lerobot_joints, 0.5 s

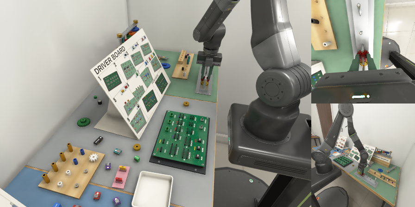R joints 45 40 108 0 32 42, 286 -321 849, 1 0 -100, -100 -3 -1, 22. Torso joints 460. Camera 305 602 1372, 20 -76 -62, -97 -26 1
{"j1.pos": 45.4, "j2.pos": 39.5, "j3.pos": 107.9, "j4.pos": 0.5, "j5.pos": 32.3, "j6.pos": 42.4, "grip.pos": 20, "t1.pos": 460.1}

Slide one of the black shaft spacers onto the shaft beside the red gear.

{"j1.pos": 45.4, "j2.pos": 37.7, "j3.pos": 107.8, "j4.pos": 0.4, "j5.pos": 34.3, "j6.pos": 42.4, "grip.pos": 33, "t1.pos": 460.2}
